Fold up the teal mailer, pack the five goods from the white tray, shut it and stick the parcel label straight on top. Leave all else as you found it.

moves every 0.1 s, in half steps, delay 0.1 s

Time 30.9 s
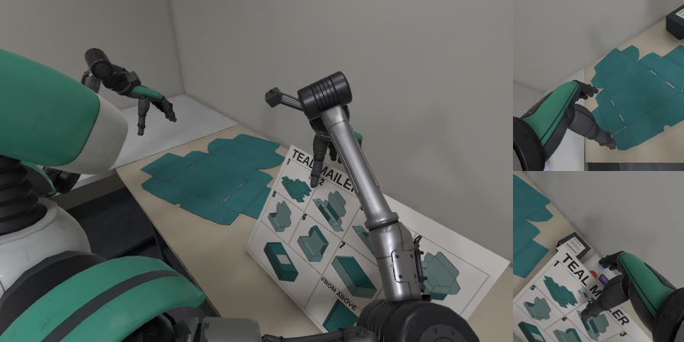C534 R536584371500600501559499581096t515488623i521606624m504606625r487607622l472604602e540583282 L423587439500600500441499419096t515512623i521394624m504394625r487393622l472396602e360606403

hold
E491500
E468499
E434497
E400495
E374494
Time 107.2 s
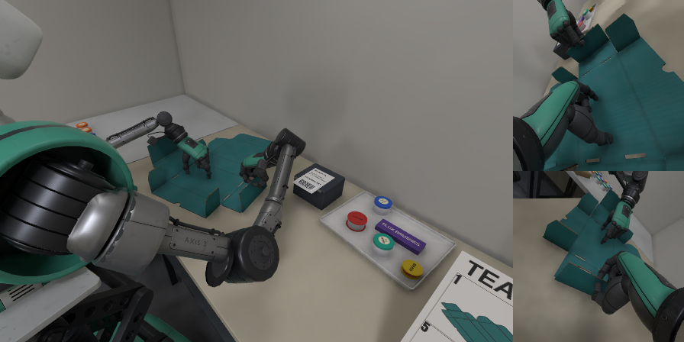C534 R494630421494600506421491560000t518537606i520551607m506545563r490541557l478541552e493602329 L445642450502600501406502535054t513503624i514413626m506456572r491460564l479461558e352609422

R466448526 Lt502493501i501497500
R456448532i505481483r500502499
R447454540 Lm500500499r499500499
R440466544 Ll500499499
R439476545
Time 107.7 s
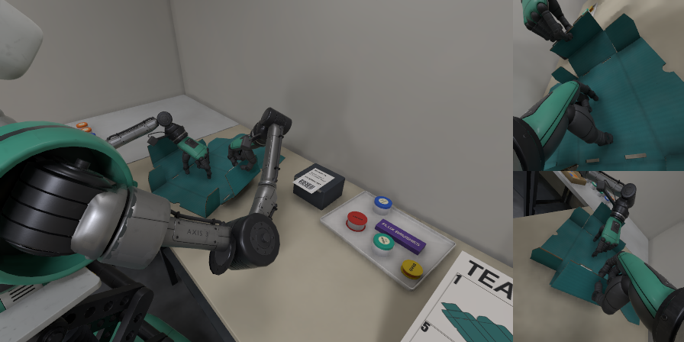C534 R482617428494600506421492560000t517537605i519553608m506545563r490543556l478541551e493599336 L445642450502600501406501535054t513503624i514413625m506456572r490460564l479461558e352609422

R440490544t504522486i505479481 Li501497500
R445500541t504519489i505480483 Lt502494501
R469506526t501509496i502489494 Li501497500m500500501r500500501l500500501
R500506507t500500501i500499500
R535504485t500499501i499500500
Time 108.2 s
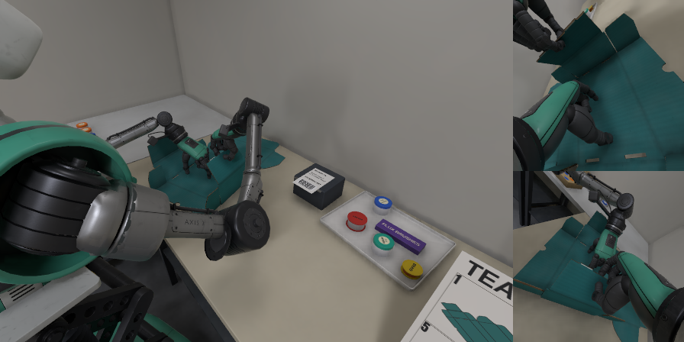C534 R472615434494600506421492560000t517537605i519555609m506545563r490543556l478541551e490600342 L445643450502600501406501535054t513503624i514412625m506456572r490460564l478460558e352609422

R561502469t500498500i499501499
R564474467t500498500i500501499
R551440473t500496500i500503499
R531442485t500491502i499511499m500499505r500498504l500500503
R514474496t500490501i499511499m500499506r500499503l500499503
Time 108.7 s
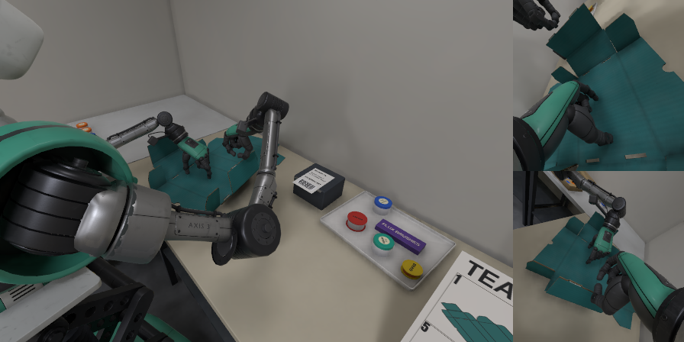C534 R484606427494600507420490560006t517531605i518560608m506544564r490543557l478541552e495596338 L445643450502600501406501535054t513503624i514413625m506456572r490460564l478460558e352609422

R505498504t500494501m500500506r500498507l501498506
R503502505t500499500m500500506r500500504
Rm500500505r500500504l500500503
Rr500500502l500500502
Rt500500501i500501501m500500502
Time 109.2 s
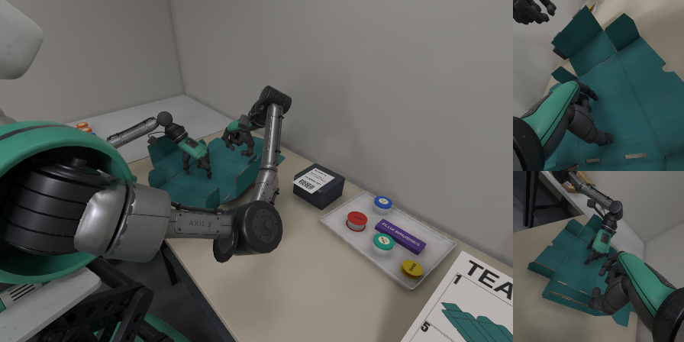C534 R484605426494600507420491560014t517526606i518567608m506544573r490541564l478539558e495595338 L445643450502600501406501535054t513503624i514413625m506456572r490460564l478460558e352609422

Rt501496506i499506508m499500507r500499501
Rt501485515i500519516m499505526r500499501
Rt500473517i503530515m499529545r500499501
Rt500468510i506526508m497552542r500500501l500500501
Rt498477502m499551524
Rt498489498i504507498m503532504
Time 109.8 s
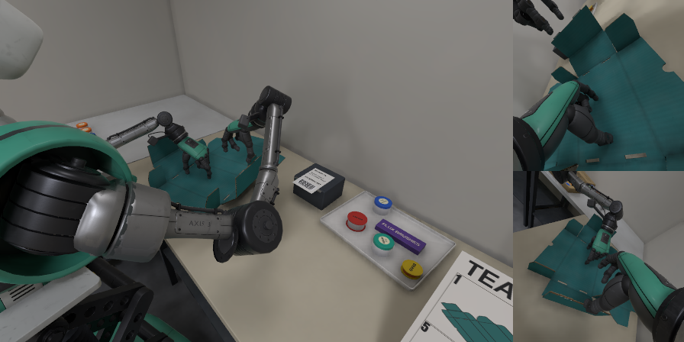C534 R484605426494600507420491560082t518495625i521601626m503581624r490540566l478539559e495595338 L445643450502600501406501535054t513503624i514413625m506456572r490460564l478460558e352609422

Rt498496499i502504499m503516500
Rm502508499
R501504502t499506501i500497501m501497500
R482506483505498497500t500512501i500488501m500488500
R459506460510498494500t500513501i500486501m500488500
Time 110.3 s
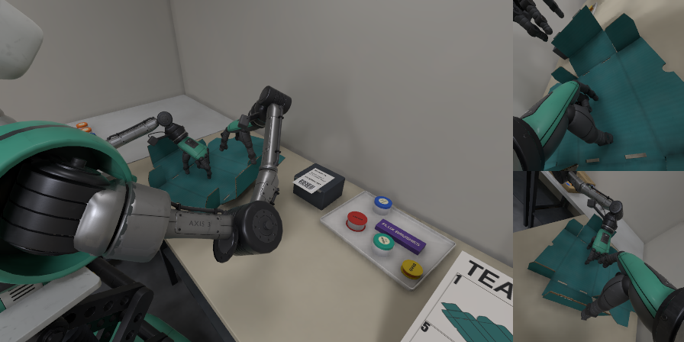C534 R484605426494600507420491560096t515492624i524603625m506602625r490540566l478539560e495596336 L445643450502600501406501535054t514503624i514413625m506456572r490460564l478460558e352609422

R440512445514498492500t500512500i500489500m500488500
R438520442514498492500t500512500i500489500m500488500
R444532443514498492500t500513500i500489500m500488500
R451542443512498493500t500513500i500489500m500488500
R458554448509500492500t500511500i500489500m500489500
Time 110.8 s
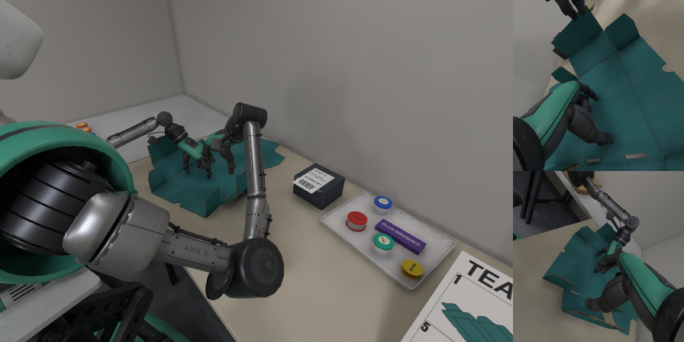C534 R469610411502598520419490557055t515512624i524582626m506582625r490540566l478539560e493605315 L445643450502600501406501535054t513503624i514413625m506456572r490460564l478460558e352609422

R463562452509500492500t500507499i500496499m500496499l501500499
R476564468506500494500t500498500i500499500m500499500l501500500
R491562489t500501500i500496500m500497500
R501552502500498500500t500507500i500489500m500490500
R503542505t500511500i500488500m500488500
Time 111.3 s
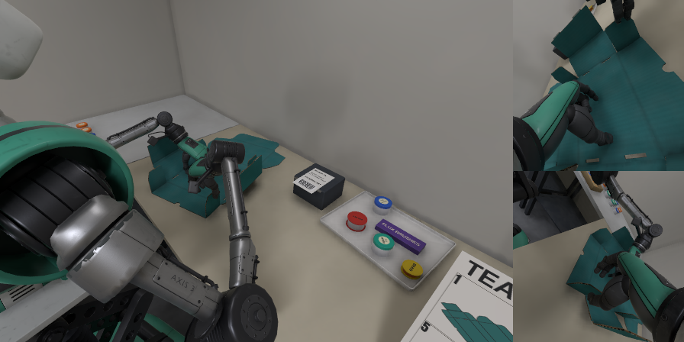C534 R463625403508596526418491557039t515519624i524573625m506573625r490540566l479539559e489608301 L445643450502600501406501535054t513503624i514413625m506456572r490460564l478460558e352609422

R503528505t500511500i500488500m500488500
R504516502t500510500i500495500m500495500
R504508502t500506500i500494500m500495500
Rm500497500
R503506505t500502499i500498499m500498499
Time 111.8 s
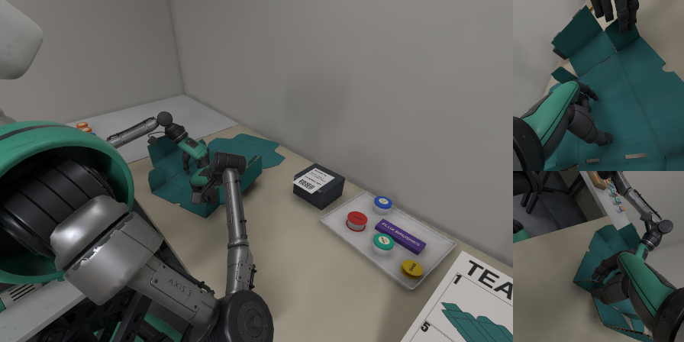C534 R463630403508596526418491557011t515534624i524559626m506559625r490540566l479539560e488608300 L445643450502600501406501535054t513503624i514413625m506456572r490460564l478460558e352609422

R503508505t501514495i499493497m500494497r500500498l500500498
Rt499503500i500496500m500497500r500500501l500499500
R503502505498500501500i500498501m500498501r500500501
R503500505t500502500i500501500m500499500r500500501l500500501
Rt503521491i498492496m499491495r500500497l500501498
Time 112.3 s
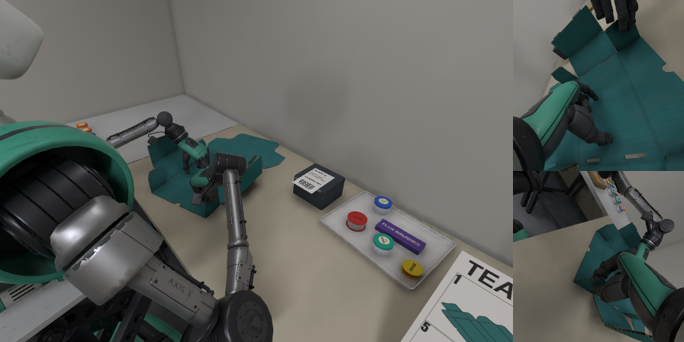C534 R463630403508596526418491557002t515538624i524555625m506555625r490540566l479538559e488608300 L445643450502600501406501535054t513503624i514413625m506456572r490460564l478460558e352609422

Rt505538479i496482491m499481489l501500497
Rt506538477i496480490m499480488r500500497l501500497
Rt506536478m499480488r500500497l501500497
R504500502i495482491r500500497
R510496505495502503500r500500497l500500498
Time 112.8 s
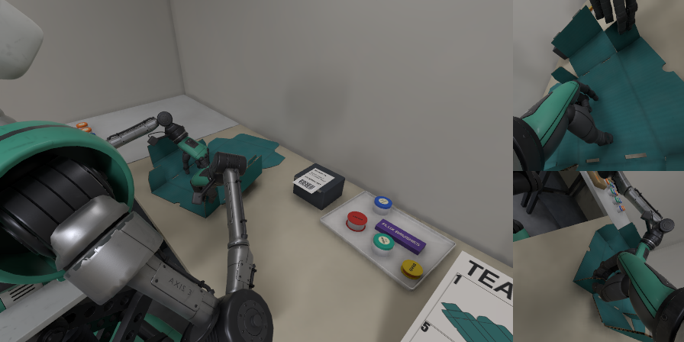C534 R463631403507596526418491557000t515542623i523553624m506554624r490540562l479539555e488608300 L445643450502600501406501535054t513503624i514413625m506456572r490460564l478460558e352609422

R520490509490502506500i496481490r500500497l500500498
R522484520483500511500
R519482531480500513500r500501498l500501498
R518484541476500515500
R520490544474502516500
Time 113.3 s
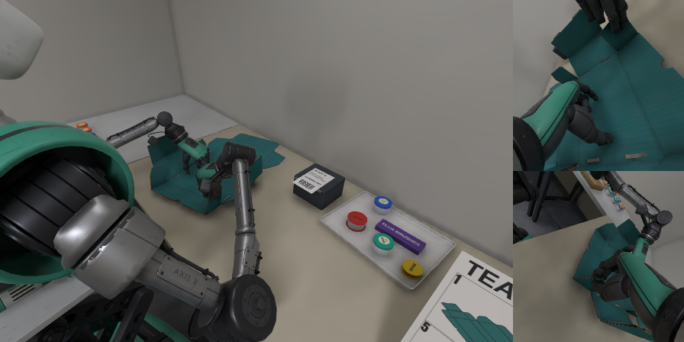C534 R466628407499599513419492558000t516541623i525552624m507554624r491540558l479540552e491608312 L445643450501600501406501535054t514503624i513412625m506456572r490460564l478460558e352609422

R522496547473502517500i494482491r499501499l500501499
R524504551471500518500
R528514553473500517500
R533524553476502515500m498479486r500501499l500501499
R531532547485502507500
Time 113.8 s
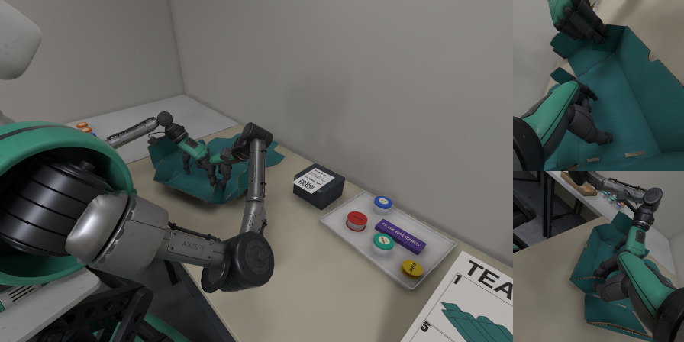C534 R470627416483598488420493559000t516543622i524553624m507555626r490541557l478541551e490604334 L445643450501600502406500534053t513502624i512411625m506456572r490460564l478460558e352609422

R526538538494502501500
R521540530t506534479m498477484r500501499
R516540523t505529484i496484492m499479487
R510534513t502513495i498493497m499491495
Rt501499500i501500500m499500500r500499500
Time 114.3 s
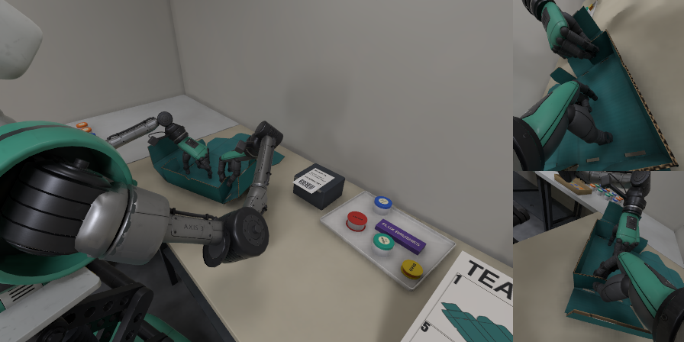C534 R475632424480596483420494560000t513543622i522553624m506556626r490543556l478542550e488602341 L445643450501600502406500534053t513502624i512411625m506456572r490460564l478460558e352609422

Rt502499500i502501500m500501500
R503516501t502498500i501502500m500501500
Rt501499500i500502500m500502500
Rt500496500i500504500m500504499r500500501l500500501
Rt500488501i500511500m500509499r500499502l500499503
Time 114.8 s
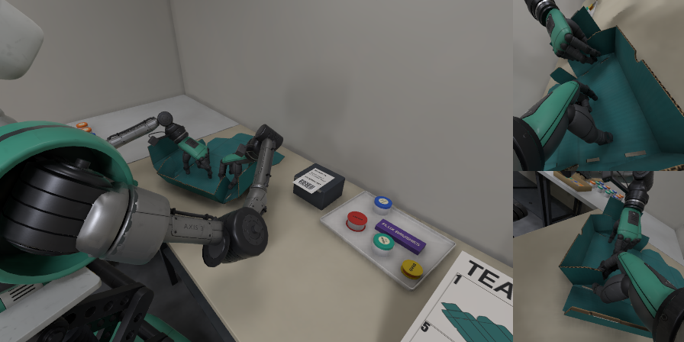C534 R475634424481597483420495560002t515540622i524556624m506559626r490542556l478542550e488602340 L445643450501600501406500535053t514502624i513411625m506456572r490460564l478460558e352609422

Rt500483502i500516501m500513499r500499505
Rt500486502l501498505
Rt500491501m501506500l500499503
Rr500500505l501498503
Rl501499503
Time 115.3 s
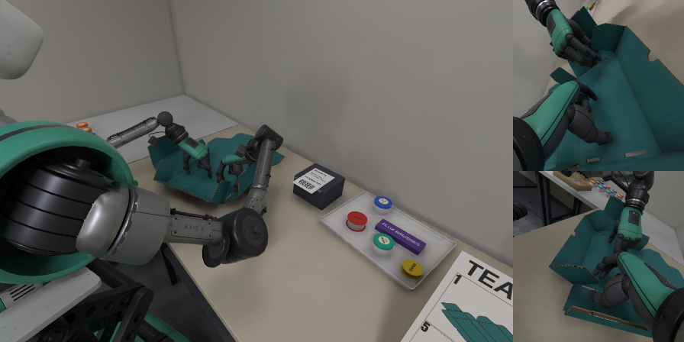C534 R475634424481597484420495560035t515522624i524572625m506573625r490541561l478540556e488602340 L445643450501600501406500535053t514502624i513411625m506456572r490460564l478460558e352609422

Rr500500504
R502502503
R503494501l500500501
R501484497
R502474499
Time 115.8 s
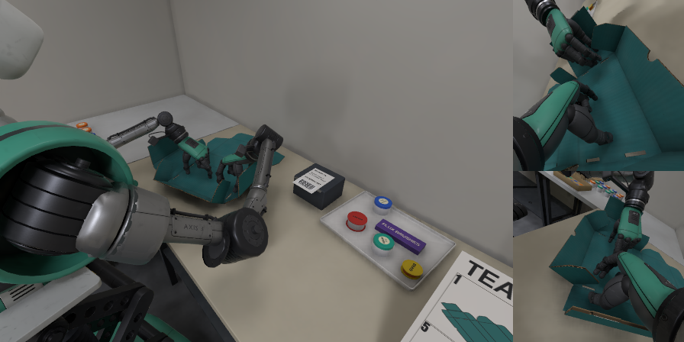C534 R475633424481597483420495560037t514521624i524572625m507573625r490541566l479539559e489602340 L445643450501600501406500535053t514502624i513411625m506456572r490460564l478460558e352609422

R503468501
R505448509
R511426517
R523438537507500496500
R536472558517500489500
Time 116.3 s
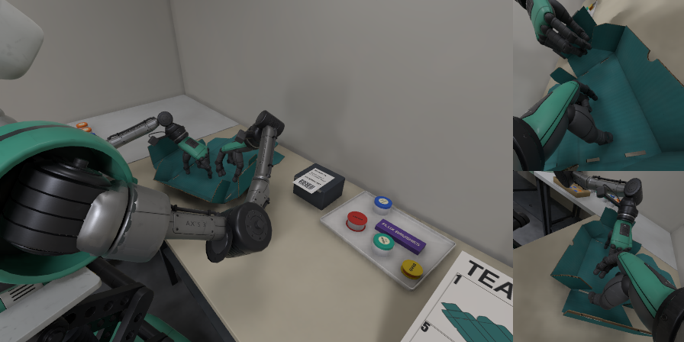C534 R477619425481597484420494560037t515521624i524572625m507573625r490541566l479539559e491597344 L445643450501600501406500535053t514502624i513411625m506456572r490460564l478460558e352609422

R546496570524500485500
R548500574525500484500
R548502574526500484500
R548504574527500483500
R547512572527500483500
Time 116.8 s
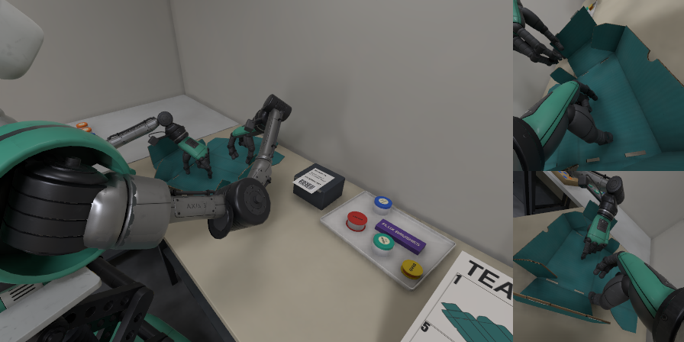C534 R488617443494600505419492559037t515521624i524572625m507573625r490541566l479539559e489590354 L445643450501600501406500535053t514502624i513411625m506456572r490460564l478460558e352609422

R543518565526500481500
R530516545518500487500
hold
hold
R502504503
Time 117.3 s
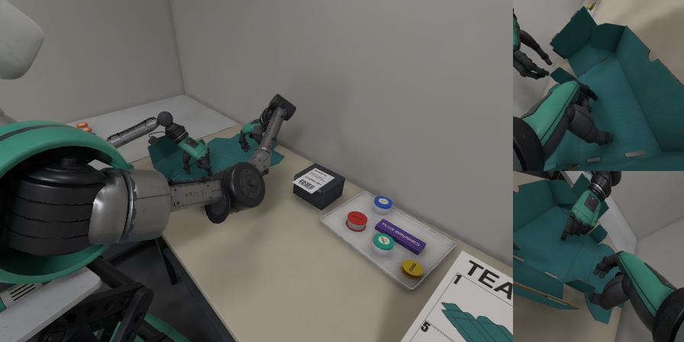C534 R495619454504598519418492557037t515521624i524572625m507573625r490541566l479539559e488587358 L445643450501600501406500535053t514502624i513411625m506456572r490460564l478460558e352609422

hold
R503506505
R504524510500498500500
R504546514500494500500t500502500i500498500m500498500
R503552512t500507500i500493500m500493500
R503544508t500512500i500488500m500488500
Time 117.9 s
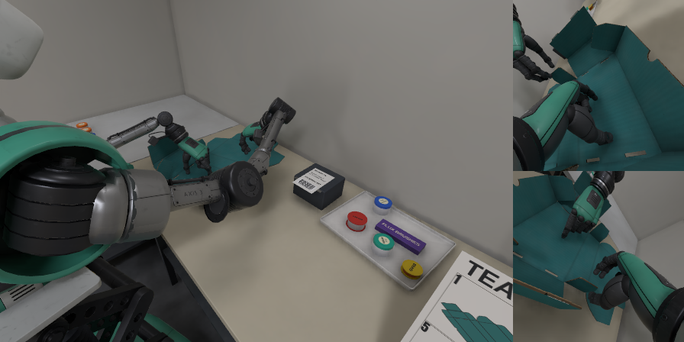C534 R496625456504598520417492555034t515522624i524571625m507572625r490541566l479539559e485587360 L445643450501600501406500535053t514502624i513411625m506456572r490460564l478460558e352609422

R502530503t500511500i500488500m500488500
R504516502i500494500m500494500
R502508503t500504500i500496500m500496500
R502508503t500501499m500498499
R502508503t501509497i499494498m499494498r500500499l500501499
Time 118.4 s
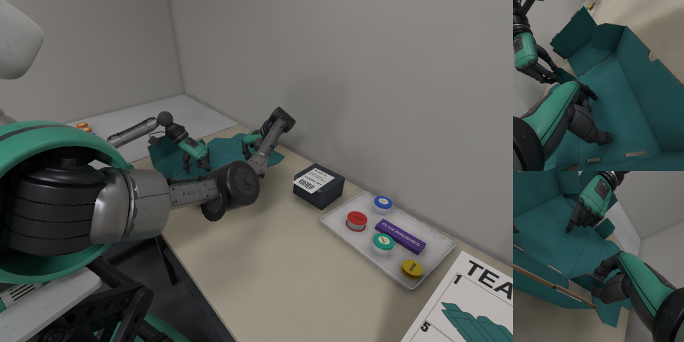C534 R496630456504598520417492555009t515534624i524559626m507559626r490541566l479539559e485588360 L445643450501600501406500535053t514502624i513411625m506456572r490460564l478460558e352609422

R502508503t500503500i500498500m500497500r500499500l500500501
R501506502i500495500m500496501l500500501
R500502500t500495502m500502501r500500501
Rt500501500m500499500
Rt502513496i498494498m499493497r500501498l500501498
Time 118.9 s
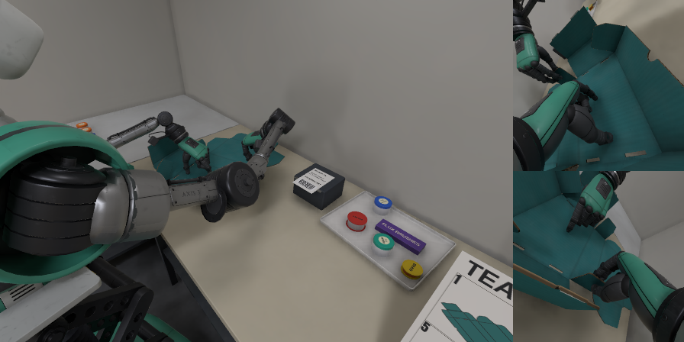C534 R495630456504598520417492555003t515536625i524553626m506556625r490540566l479539560e485588360 L445643450501600501406500535053t514502624i513411625m506456572r490460564l478460558e352609422

R504504502t503524490i497490495m499488494r500500497l501500497
Rt503527488i497487494m499487493l501500497
R503500498r500500497l501501497
R504496491r500500497l501500497
R497492483502500499500l500500498
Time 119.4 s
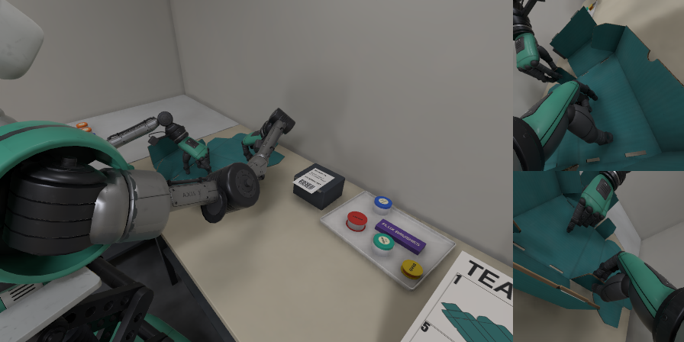C534 R496630455504598520417492555000t515540624i525551625m506553624r491540562l479540556e485589358 L445643450501600501406500535053t514502624i513411625m506456572r490460564l478460558e352609422

R486488478i495488494r499500497l500500498
R476486473
R471488469501500502500r500501497l500501498
R470492467503500501500
R470498467
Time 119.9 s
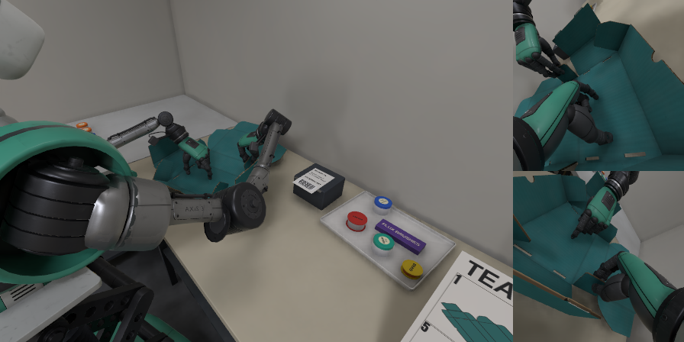C534 R491627448505597522417492556000t514539624i523551625m506552624r490541558l479540553e488597347 L445642450501600501407501536053t514502624i516410625m506456572r490460564l478460558e352609422

R473506467495498503500t505526488m499490495r500501498l500501499
R476516468488498507500e507508477
R479524470483498511500
R482530476480500513500t508526488i497486493r499502499l500501499
R486532481481500512500
